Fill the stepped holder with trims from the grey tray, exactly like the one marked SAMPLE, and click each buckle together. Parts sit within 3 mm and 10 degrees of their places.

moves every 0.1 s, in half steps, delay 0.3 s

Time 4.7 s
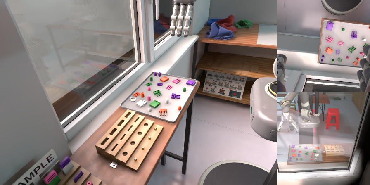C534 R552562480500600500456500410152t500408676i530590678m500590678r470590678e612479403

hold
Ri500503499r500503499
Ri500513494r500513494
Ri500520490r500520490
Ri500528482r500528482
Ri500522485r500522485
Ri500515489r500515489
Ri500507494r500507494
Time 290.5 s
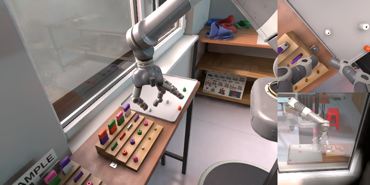C534 R504616408505600501597495522023t500476676i530625657m500522678r470624657e583511445

R499538513e493516510
R502526503
R502514499
hold
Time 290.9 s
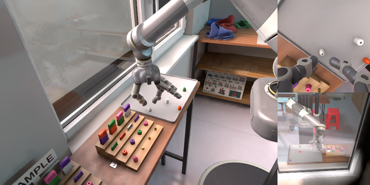C534 R503623415505600501599495515023t500476676i530625657m500522678r470624657e584514448

R500500500
hold
R500500500
R499504498
R499508498499502498500
R497512500
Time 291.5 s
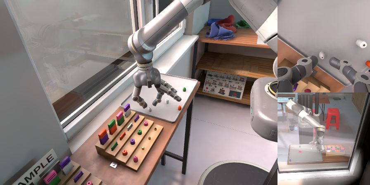C534 R503625415505600501599495515023t500476676i530625657m500522678r470624657e583515449

R497514500
R500514500
R501514502
R500512500
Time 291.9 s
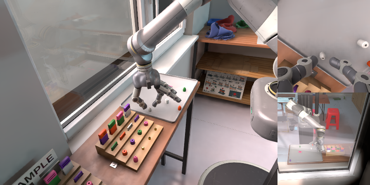C534 R503627414506600501599494515023t500476676i530625657m500522678r470624657e582516449

R500508500
R500504500
hold
hold
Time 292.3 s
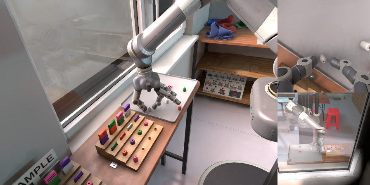C534 R503630414506600501599494515023t500476676i530625657m500522678r470624657e581518449

Rt500505500m500496500
hold
Rt500505500m500496500
Rt500505500m500496500
Rt500505500m500496500
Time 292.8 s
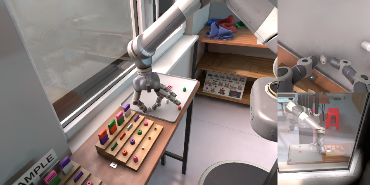C534 R503630415505600501599494515016t500480676i530625657m500519678r470624657e581518449

Rt500505500m500496500
Rt500501499m500499499
Ri500497503m500498499r500497502
Ri500495504r500496504
Rt500502499i500494505m500497499r500495504
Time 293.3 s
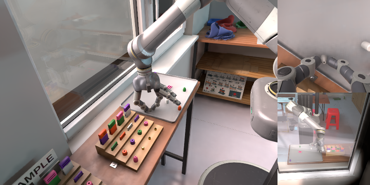C534 R503630414505600501599494515010t500483676i530625657m500517678r470624657e581518449

Rt500502500
Ri500498502r500497502
Rr500499501
R500494500i500499501
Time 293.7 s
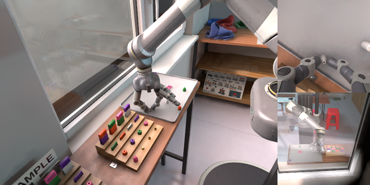C534 R503630415505600501599494515010t500483676i530619662m500516678r470618662e581518449

R501484502r500499501
R502468499502498499500
R501454492
R503456473500490500500e507482490
R504466448500478500500e497490490
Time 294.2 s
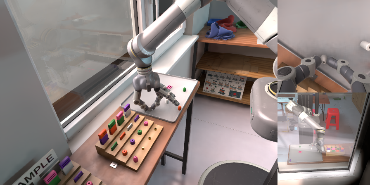C534 R503627415506600501599494515010t500483676i530618663m500516678r470618663e582515448

R504478430500472500500
R503486419500470500500
R505488418500468500500
R503490419500468500500
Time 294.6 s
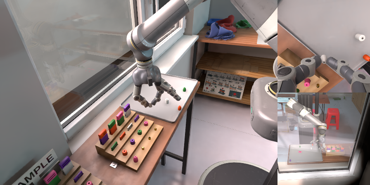C534 R504619406505600502596494526010t500483676i530618663m500516678r470618663e582512445

R496492419500468500500e460512479
R486496419499468498500
R477500423497470500500
R472502427498470501500
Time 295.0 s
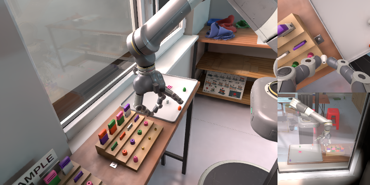C534 R504616388504600504587494549010t500483676i530618663m500516678r470618663e574512440

R471504429500468500500
R473508431500470500500e447532467
R478516442498476501500
R485526459498482501500
